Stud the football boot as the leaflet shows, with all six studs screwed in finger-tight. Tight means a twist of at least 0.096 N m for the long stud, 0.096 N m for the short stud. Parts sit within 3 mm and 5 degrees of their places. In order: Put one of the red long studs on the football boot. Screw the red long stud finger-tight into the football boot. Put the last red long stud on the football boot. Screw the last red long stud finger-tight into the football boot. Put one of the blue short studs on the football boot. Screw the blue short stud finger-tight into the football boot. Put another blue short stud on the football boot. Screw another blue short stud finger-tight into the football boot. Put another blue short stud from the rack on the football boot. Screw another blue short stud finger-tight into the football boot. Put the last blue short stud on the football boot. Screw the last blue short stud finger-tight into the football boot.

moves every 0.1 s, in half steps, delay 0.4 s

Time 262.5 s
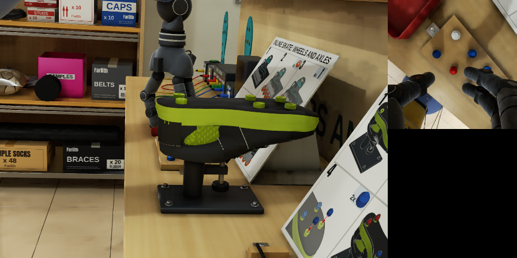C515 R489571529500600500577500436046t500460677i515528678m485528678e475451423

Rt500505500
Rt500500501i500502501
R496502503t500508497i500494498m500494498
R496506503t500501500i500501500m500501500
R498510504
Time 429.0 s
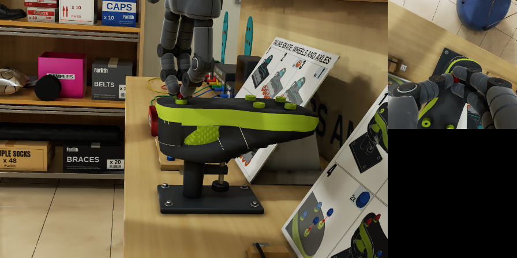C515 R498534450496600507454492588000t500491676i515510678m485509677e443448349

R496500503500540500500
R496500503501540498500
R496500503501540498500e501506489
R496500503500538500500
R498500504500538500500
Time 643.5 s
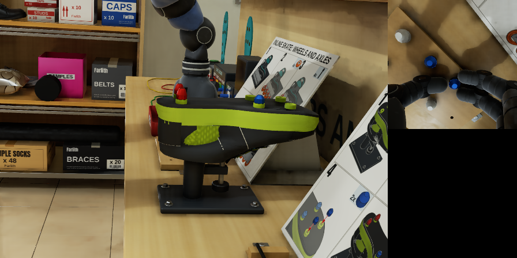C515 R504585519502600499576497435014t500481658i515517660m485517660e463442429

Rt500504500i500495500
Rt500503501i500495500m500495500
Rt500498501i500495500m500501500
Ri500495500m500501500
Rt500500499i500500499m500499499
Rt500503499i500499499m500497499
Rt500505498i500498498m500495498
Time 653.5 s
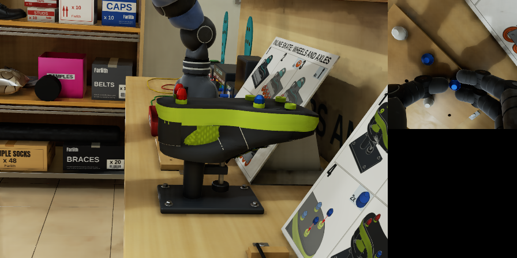C515 R504584518502600498576497435010t500483658i515515660m485515660e463441428

hold
hold
R499498502
hold
hold
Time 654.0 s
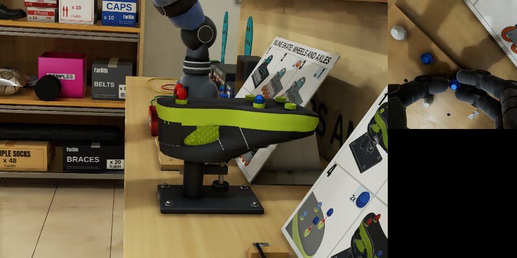C515 R505584517502600498576497435010t500483658i515515660m485515660e463441428

hold
Rt500505501i500495500m500495500
hold
Rt500499500i500495500m500495500
Ri500494499m500501499
Rt500501499i500498499m500499499
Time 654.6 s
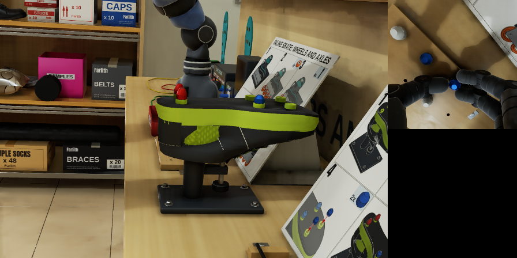C515 R505584517502600498576497435010t500483658i515515660m485515660e463441427

Rt500505498m500498499
Rt500507497i500499498m500497499
Rt500505498
Ri500497498
hold
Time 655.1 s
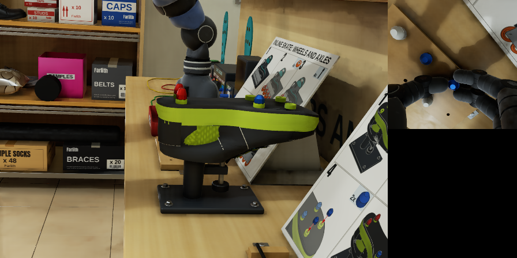C515 R505584517502600498576497435007t500482659i515511661m485512660e463441427

R499496502m500497498
R499494502
R499488502t500504498
R497484501500502500500
R497480501i500496498m500496499
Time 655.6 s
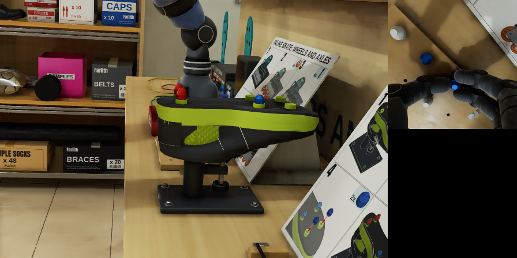C515 R505584517502600498576497435004t500485658i515512660m485512660e463441427

R498476499502502501500
R500472500
R499468497500504500500
R498464499500504500500
R498460499m500496498
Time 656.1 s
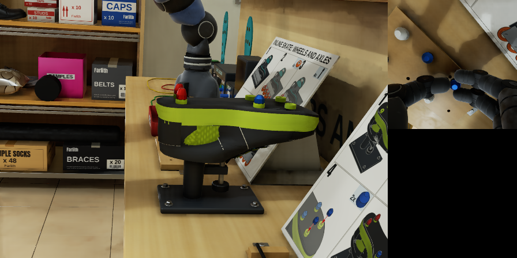C515 R505581517502600498576497435004t500486658i515512660m485512660e462440427

R500458500501504503500
R500456500
R501452498499504502500
R500450496500504500500t500505498e494496481
R500448496502504501500e505504471
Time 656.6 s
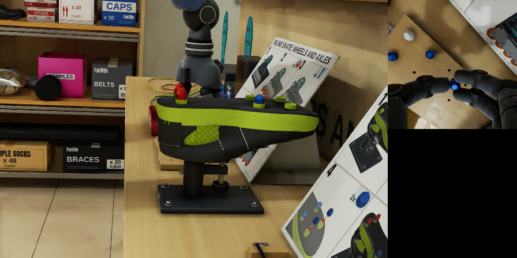C515 R505573517502600500574498433004t500486658i515512660m485512660e459438423

R504448493501504503500
R504446493501506503500
R502444492499506502500
R503442490499506502500
R504442487
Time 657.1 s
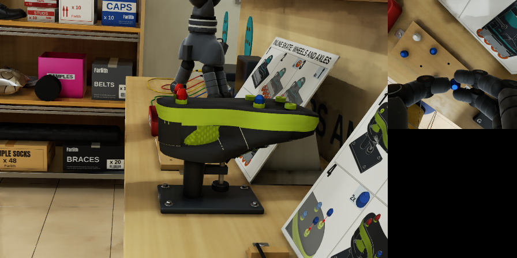C515 R506561515501600501571500430003t500486658i515512660m485512660e456436417

R509444482502504501500e502502474
R508444479502506501500
R510446476501506503500
R510446476499506502500e489494486
R512450472499506502500e506506479
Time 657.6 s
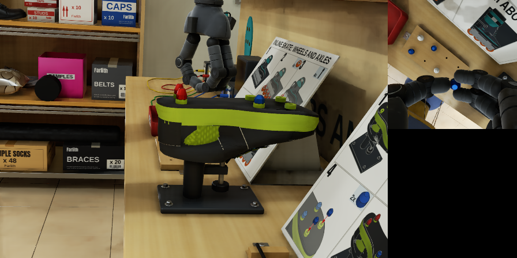C515 R507546512499600501568502427003t500486658i515512660m485512660e450432413

R516454468499506502500
R519456462499504502500e494500481
R517458462499504502500e502504479
R519466458501506503500e509510473
R522474455499506502500
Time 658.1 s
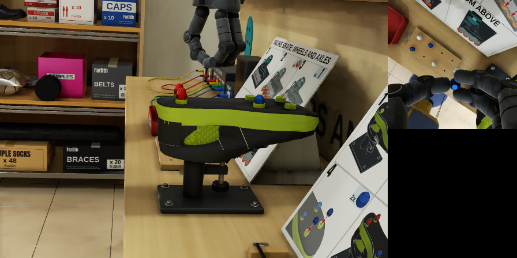C515 R510532506498600503564504423003t500486658i515512660m485512660e450432406

R521478453499504502500
R516482454499504502500
R519488453499506502500
R521494454500506500500
R521500457500504500500
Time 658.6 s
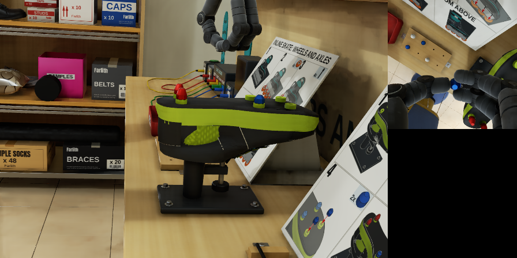C515 R516523494496600505560506420003t500486658i515512660m485512660e449433399

R519504458499504502500
R518508464499504502500
R515514465500504500500
R512518470500504500500
R510518476
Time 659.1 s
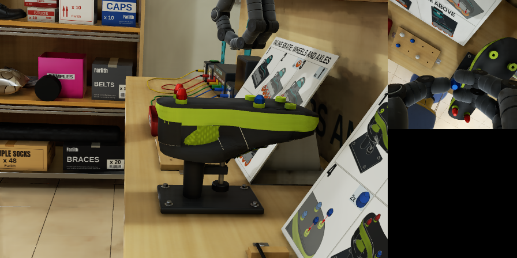C515 R522521482495600506557508418003t500486658i515512660m485512660e447433393

R507520481500502500500
R504522487500502500500
R502522492500504500500
R500520496
R498516499
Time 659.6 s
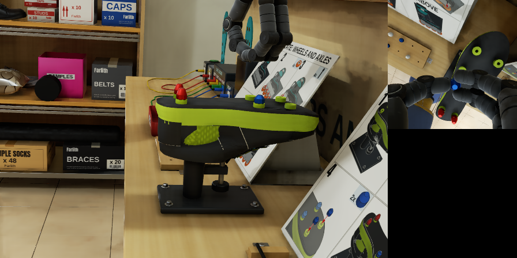C515 R526525473494600506554509416003t500486658i515512660m485512660e449435387

R497510501
R499506502500502500500
R499502502
hold
hold
